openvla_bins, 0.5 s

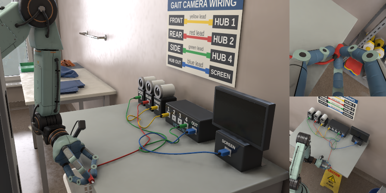R -154 216 730, 64 53 -56, -75 26 -61, 9, tips 0 -15 145, 11 6 144, -9 6 145. Base. Camera 427, 0 -96 -29

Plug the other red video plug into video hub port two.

126 108 132 123 116 130 0 128 127 128 131 129 130 127 129 129 128 128 128
